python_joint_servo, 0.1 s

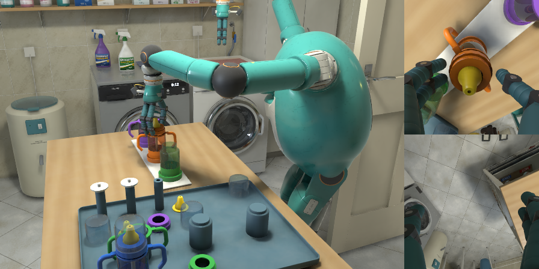R joints 0 136 38 107 138 -92 -51, 336 -284 338, 0 0 -100, 0 100 0, 126, tips 0 -75 146, 12 74 147, -12 74 147. L joints 88 61 -62 84 -89 97 -68, 540 260 127, -1 1 -100, -34 -94 0, 67, tips 0 42 145, 12 -42 147, -12 -41 147. Torso joints 468. Base. Camera 300 1451 580, 7 -93 -37, -100 -7 0
right.servo_j([-0.002, 2.370, 0.667, 1.866, 2.411, -1.610, -0.892])
right.gripper.move(0.126)
right.move_thumb(0.000, -0.075, 0.146)
right.move_index(0.012, 0.074, 0.147)
right.move_middle(-0.012, 0.074, 0.147)
left.servo_j([1.532, 1.070, -1.081, 1.460, -1.557, 1.686, -1.195])
left.gripper.move(0.067)
left.move_thumb(0.000, 0.042, 0.145)
left.move_index(0.012, -0.042, 0.147)
left.move_middle(-0.012, -0.041, 0.147)
torso.move(0.468)
base.move(0.000, 0.000, 0.000)

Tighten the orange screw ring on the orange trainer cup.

left.servo_j([1.530, 1.072, -1.080, 1.468, -1.563, 1.684, -0.755])
left.move_thumb(0.000, 0.043, 0.145)
left.move_middle(-0.012, -0.042, 0.147)
